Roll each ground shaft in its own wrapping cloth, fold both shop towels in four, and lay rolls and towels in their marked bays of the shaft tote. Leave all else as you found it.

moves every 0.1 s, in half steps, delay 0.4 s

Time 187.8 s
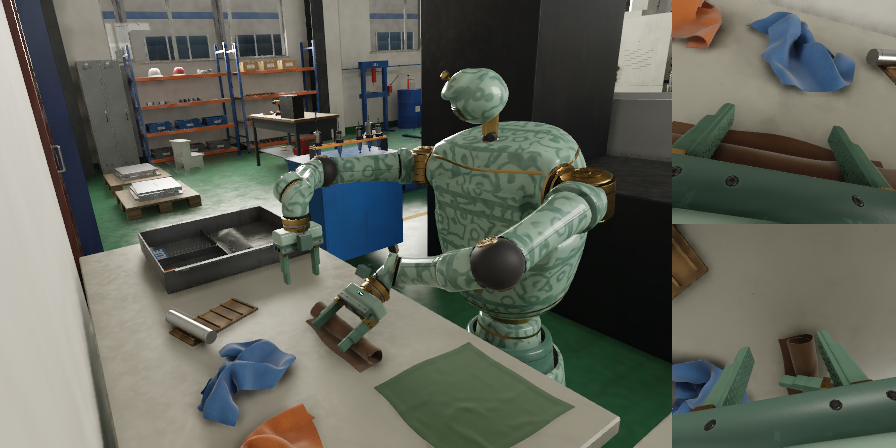C519 R471617495500600500584500554068e485566566 L486635457424544452447501585100e566583428

L482512488
L483512489
L488510492
hold
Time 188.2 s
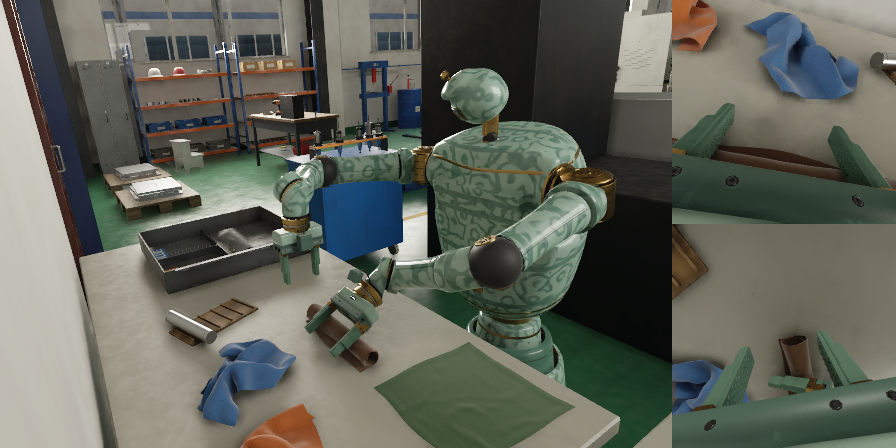C519 R471617495500600500584500554068e485566566 L481636454424545452447500585100e565583429

hold
hold
hold
L500500500
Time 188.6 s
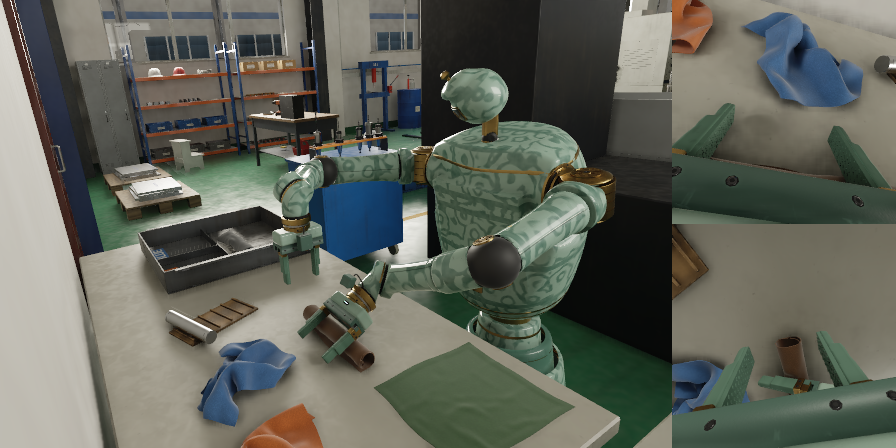C519 R471617494500600500584500554068e485566566 L478637452424545452447500585100e565583429

L500502500
L499500498
L499498498
L497496497
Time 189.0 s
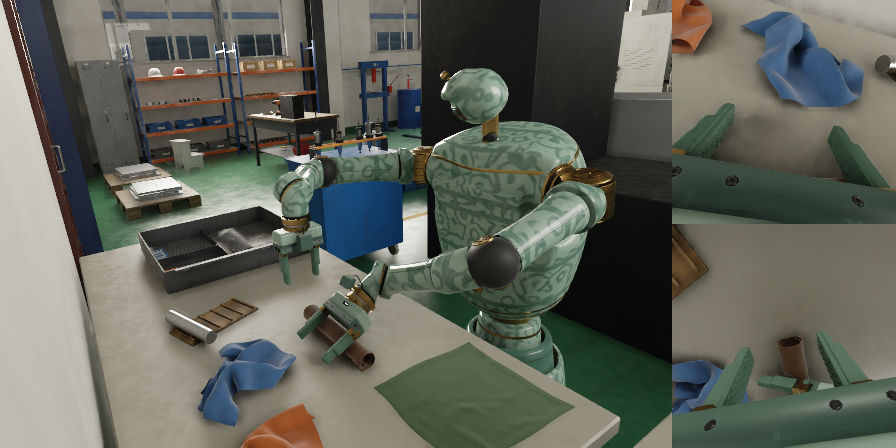C519 R471617494500600500584500554068e485566566 L478638452424545453447500585100e565583429

L497492497
L497486499
L500482500
L500486500
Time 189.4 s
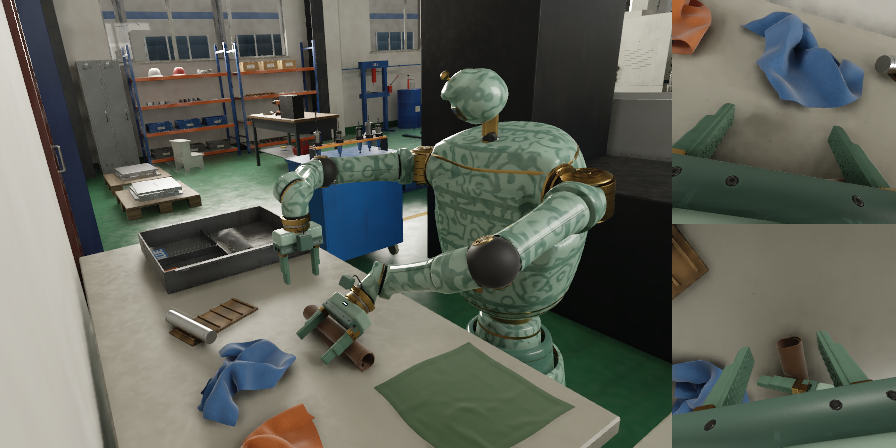C519 R471617494500600500584500554068e485566566 L477638452424545453447500585100e565583430

hold
hold
hold
R502500499500500500496 L509490501501500497460
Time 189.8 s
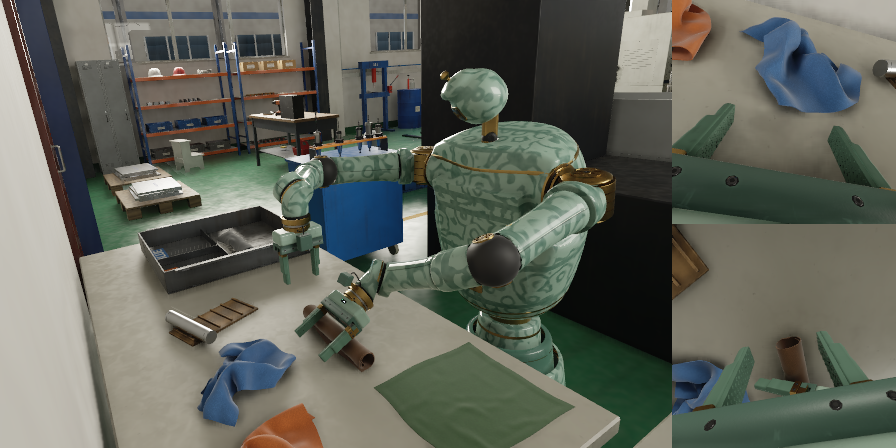C519 R471617494500600500584500554068e485566566 L477635452424545453447500585100e565582429

L520478501502500495460
L530466499504500494460
R501498502 L538460498505498492464
L547460495509496490500
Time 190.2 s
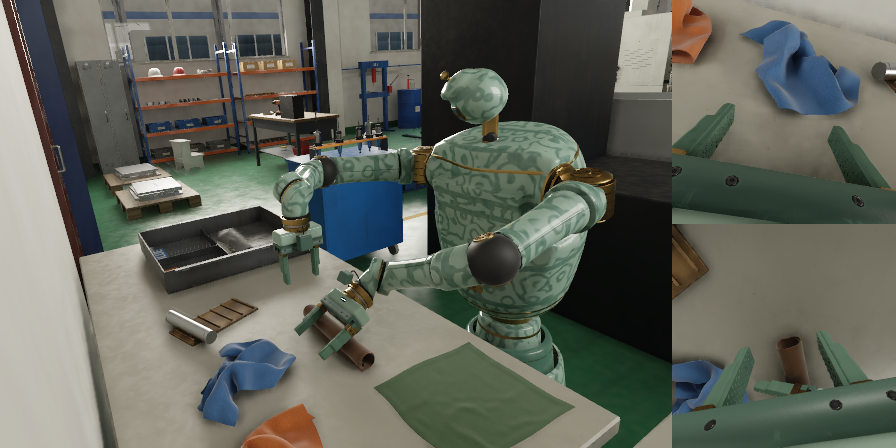C519 R471617494500600500584500554068e485566566 L477635451424545452447500585100e565581429

L555464492513494491500
R503498497 L561470485517492489500
R504498494 L566474483519488488500e537468462
R503500492 L571476479522486490500e543468462
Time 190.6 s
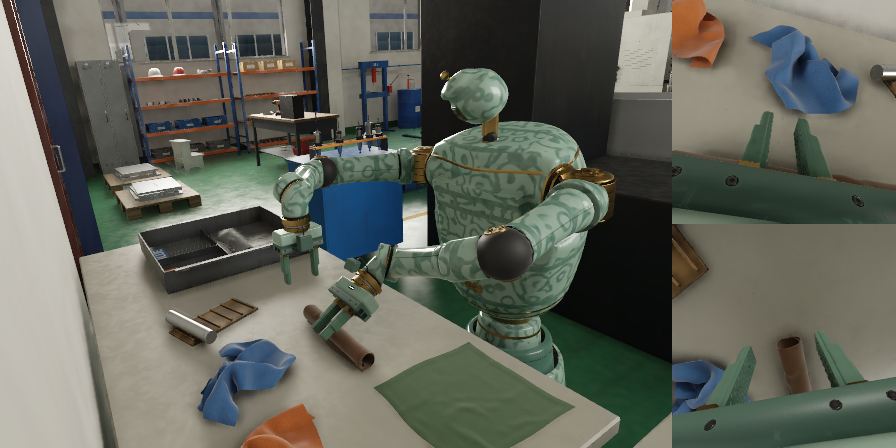C519 R471617494500600500584500554064e485566565 L483628451427550454446500584024e567577425

R503500492 L574480476522486490500
R505498490 L574482474524486489500
R506498489 L574482474524486489500
R506498487 L571484473522488490500
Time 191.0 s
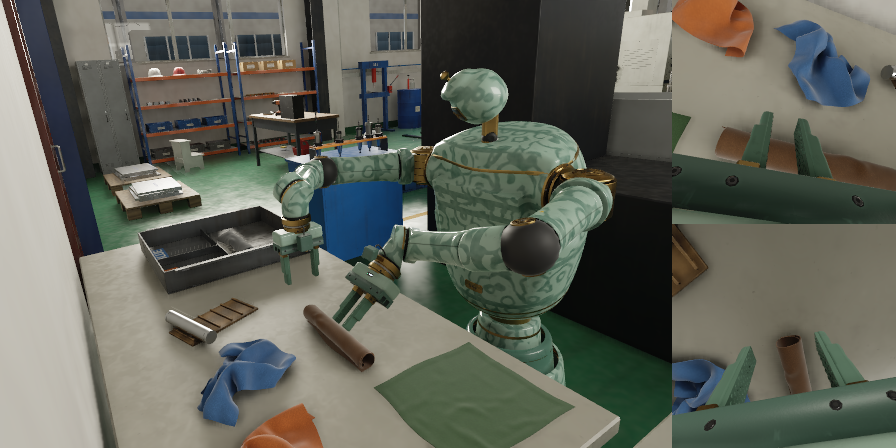C519 R471617494500600500584500554064e485566565 L496621448434561456441494581024e574571417

R506498487 L567484474522486490500
R509498486 L563488480524486489500
R509500486 L558488484524484489500
R512500482 L553490486522480490500
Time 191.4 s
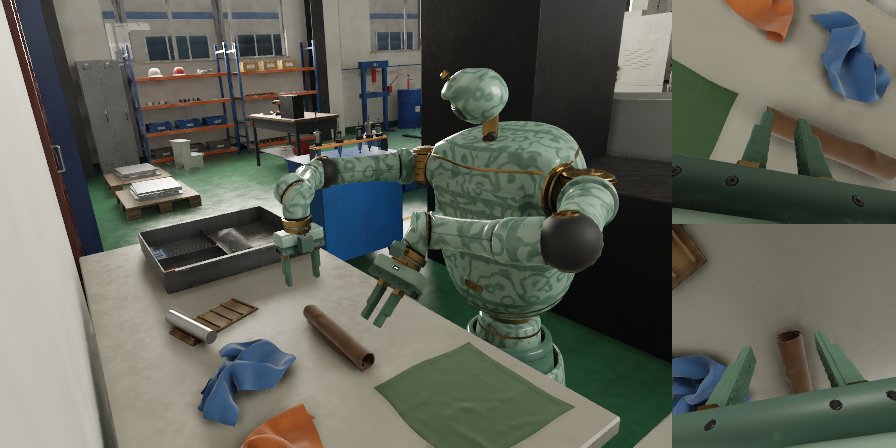C519 R472617491500600500584500554064e485566563 L511618443443572462433486573024e586566408

R515500477 L549490488519476488500
R518500474 L547490488519474488500
R521502471 L545492489520472490500
R526502467 L543492490520472490500
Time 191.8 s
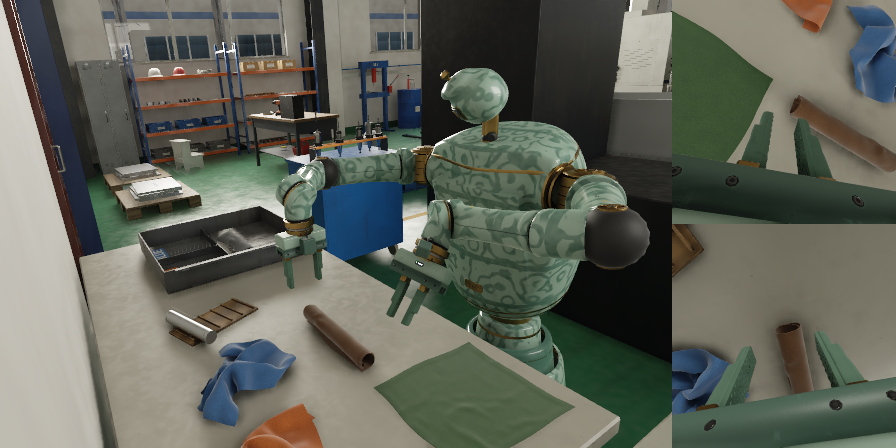C519 R473617488500600500584500554064e486566560 L524615438452582469425480563024e598562402

R527504464 L542492492520474490500
R527504464 L540492493520474490500
R525504465 L538494494518474491500
R525504465 L536494495518474491500
